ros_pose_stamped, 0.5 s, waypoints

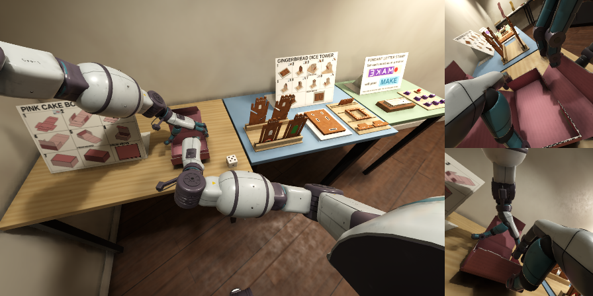R 608 -49 108, 60 -18 -78, 74 -24 63, 37, tips 22 5 153, 30 63 151, 6 64 150. L 744 -34 38, 0 4 -100, -3 100 4, 119, tips 21 44 131, 30 -157 134, 5 -152 139. Base. Camera 150 -24 642, 62 -20 -76, -31 -95 0
right_pose: {position: {x: 0.6078, y: -0.0488, z: 0.1084}, orientation: {x: 0.761, y: 0.558, z: 0.199, w: 0.265}}
right_gripper: {position: 0.0374}
right_thumb: {thumb_x: 0.0217, thumb_y: 0.0054, thumb_z: 0.1528}
right_index: {index_x: 0.0295, index_y: 0.0626, index_z: 0.1515}
right_middle: {middle_x: 0.0058, middle_y: 0.0636, middle_z: 0.1499}
left_pose: {position: {x: 0.7444, y: -0.0343, z: 0.0378}, orientation: {x: -0.016, y: 1.000, z: 0.020, w: 0.000}}
left_gripper: {position: 0.1190}
left_thumb: {thumb_x: 0.0215, thumb_y: 0.0438, thumb_z: 0.1308}
left_index: {index_x: 0.0301, index_y: -0.1566, index_z: 0.1342}
left_middle: {middle_x: 0.0051, middle_y: -0.1516, middle_z: 0.1387}
base: {forward: 0.0000, left: 0.0000, turn_left: 0.000}

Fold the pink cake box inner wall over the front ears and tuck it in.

right_pose: {position: {x: 0.5492, y: -0.0438, z: 0.0903}, orientation: {x: 0.730, y: 0.536, z: 0.252, w: 0.341}}
right_thumb: {thumb_x: 0.0215, thumb_y: 0.0062, thumb_z: 0.1529}
right_index: {index_x: 0.0295, index_y: 0.0625, index_z: 0.1515}
right_middle: {middle_x: 0.0058, middle_y: 0.0635, middle_z: 0.1498}
left_pose: {position: {x: 0.7434, y: -0.0344, z: 0.0332}, orientation: {x: -0.016, y: 1.000, z: 0.010, w: -0.001}}
left_thumb: {thumb_x: 0.0222, thumb_y: 0.0384, thumb_z: 0.1346}
left_index: {index_x: 0.0296, index_y: -0.1525, index_z: 0.1369}
left_middle: {middle_x: 0.0060, middle_y: -0.1519, middle_z: 0.1387}
base: {forward: -0.0001, left: 0.0000, turn_left: 0.000}
